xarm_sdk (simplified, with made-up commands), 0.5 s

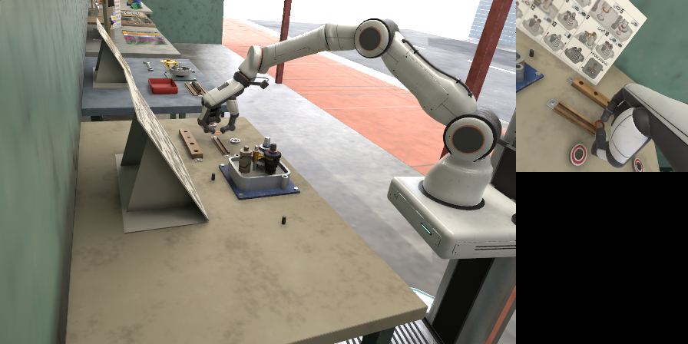R 672 -456 30, 2 0 -100, 98 19 2, 6, tips 24 47 154, 25 85 156, 9 63 95, -14 59 84, -31 58 77. Base. Camera 783 817 534, -19 -87 -45, -98 16 9
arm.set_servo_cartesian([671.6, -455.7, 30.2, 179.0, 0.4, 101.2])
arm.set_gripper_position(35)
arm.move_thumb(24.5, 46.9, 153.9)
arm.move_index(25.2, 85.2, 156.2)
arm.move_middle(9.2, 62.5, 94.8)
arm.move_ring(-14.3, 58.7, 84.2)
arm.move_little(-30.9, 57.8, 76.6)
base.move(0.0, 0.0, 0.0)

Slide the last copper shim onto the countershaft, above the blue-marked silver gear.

arm.set_servo_cartesian([655.4, -422.6, 76.7, 178.7, 0.5, 101.2])
arm.set_gripper_position(0)
arm.move_thumb(24.5, 49.6, 152.9)
arm.move_index(25.3, 82.2, 155.0)
arm.move_middle(9.2, 62.6, 95.0)
arm.move_ring(-14.5, 59.0, 83.3)
arm.move_little(-30.3, 57.7, 76.8)
base.move(0.0, 0.2, 0.0)
